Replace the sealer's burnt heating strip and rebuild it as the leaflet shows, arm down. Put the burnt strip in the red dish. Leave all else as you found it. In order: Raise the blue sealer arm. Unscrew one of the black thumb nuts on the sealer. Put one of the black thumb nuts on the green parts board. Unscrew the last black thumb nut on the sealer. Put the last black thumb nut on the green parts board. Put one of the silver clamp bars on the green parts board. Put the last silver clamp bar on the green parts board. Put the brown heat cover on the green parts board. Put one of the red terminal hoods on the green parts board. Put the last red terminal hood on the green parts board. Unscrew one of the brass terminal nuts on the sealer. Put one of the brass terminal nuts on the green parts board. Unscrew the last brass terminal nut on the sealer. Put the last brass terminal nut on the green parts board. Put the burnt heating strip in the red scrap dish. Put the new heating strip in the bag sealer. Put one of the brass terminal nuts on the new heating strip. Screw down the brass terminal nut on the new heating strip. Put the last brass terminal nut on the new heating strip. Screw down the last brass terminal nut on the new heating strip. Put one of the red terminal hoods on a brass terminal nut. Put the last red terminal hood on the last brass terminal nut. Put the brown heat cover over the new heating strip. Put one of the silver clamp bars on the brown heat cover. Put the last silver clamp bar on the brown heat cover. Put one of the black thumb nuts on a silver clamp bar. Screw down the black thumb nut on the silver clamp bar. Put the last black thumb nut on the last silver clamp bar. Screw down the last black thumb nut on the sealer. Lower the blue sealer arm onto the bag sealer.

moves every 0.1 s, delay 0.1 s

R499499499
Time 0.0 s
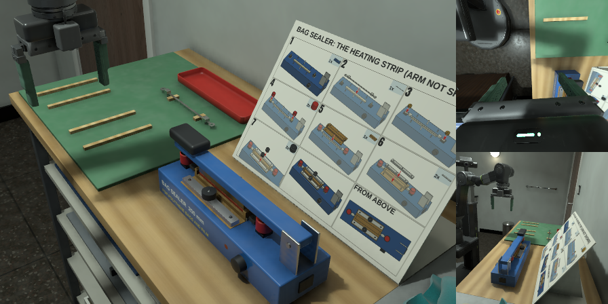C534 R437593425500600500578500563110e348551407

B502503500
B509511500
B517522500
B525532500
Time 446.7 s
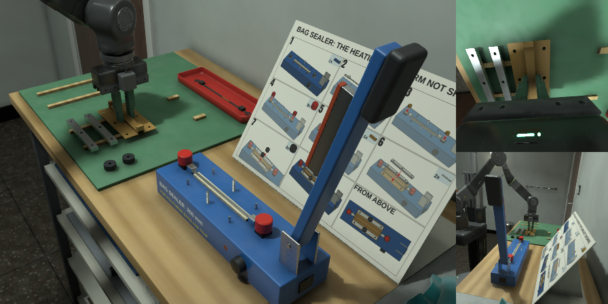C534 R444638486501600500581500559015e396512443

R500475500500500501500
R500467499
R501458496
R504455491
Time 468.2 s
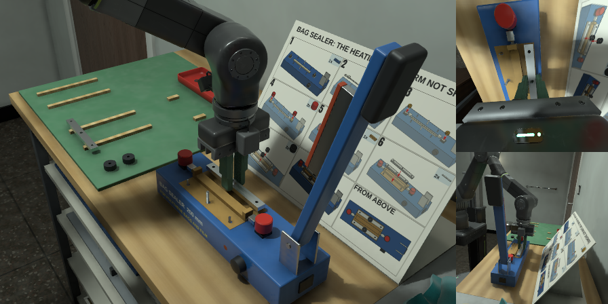C534 R503629412500600500580500559015e429515405

hold
R499500499
R499501499
R500502499
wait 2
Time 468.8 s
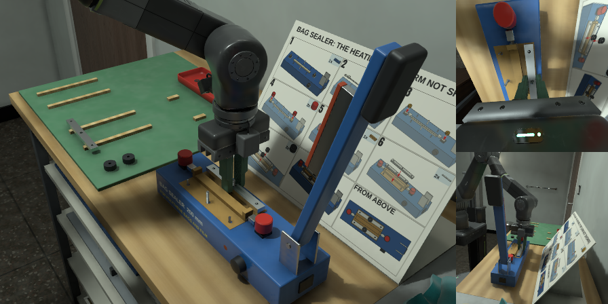C534 R504630412499600500580500559015e430515405

hold
R499500500
hold
R499501500
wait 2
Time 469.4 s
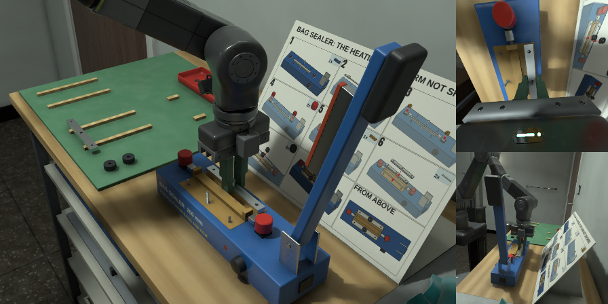C534 R503631412500600500580501559015e430515405

R499500499
hold
hold
R499500500500500500514
R499500500500500500503
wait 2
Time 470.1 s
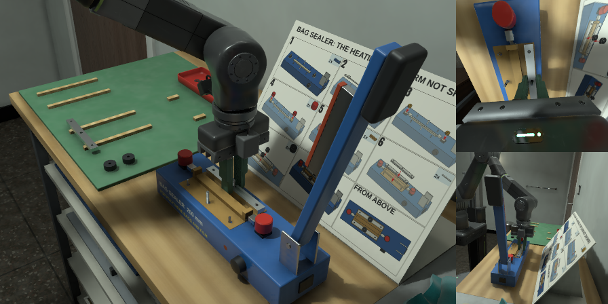C534 R504631412500600500580500560021e430515405

hold
hold
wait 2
R499490499
R499481500500500500508
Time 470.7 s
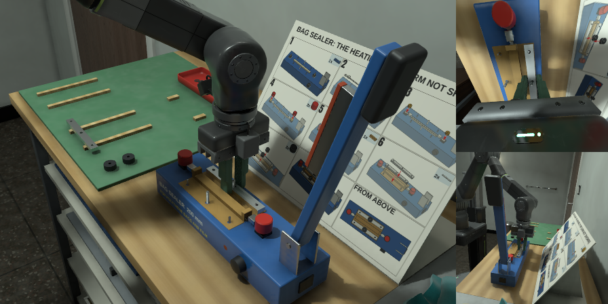C534 R503629412500600500580501560018e429515405

R498475501
R495476503
R482482512
R468489522500501500500
